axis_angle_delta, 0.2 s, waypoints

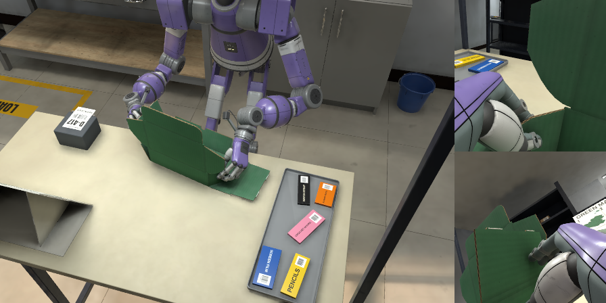R 471 -175 891, 42 90 -11, 74 -27 62, 79, tips 15 5 127, 21 97 127, 4 101 126, -13 102 121. L 595 121 848, 45 -51 -73, -83 -53 -15, 0, tips 16 -40 124, 21 -53 126, 5 -50 124, -13 -47 121. Base. Camera 1414 398 1916, -64 -20 -74, -28 96 -2

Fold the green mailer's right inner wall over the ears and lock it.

right position: 0.3 1.2 0.4; rotation: -0.98 -0.10 0.18 7.6; gripper: 6.5; thumb: 0.0 0.8 0.0; index: -0.1 -0.5 0.1; middle: 0.0 -0.3 0.0; ring: 0.0 0.0 0.0
left position: 0.0 0.0 0.0; rotation: 0.04 -0.83 -0.56 0.1; thumb: 0.0 -2.9 -1.5; index: -0.2 2.4 -1.2; middle: 0.0 0.4 -0.2; ring: 0.1 0.4 -0.2
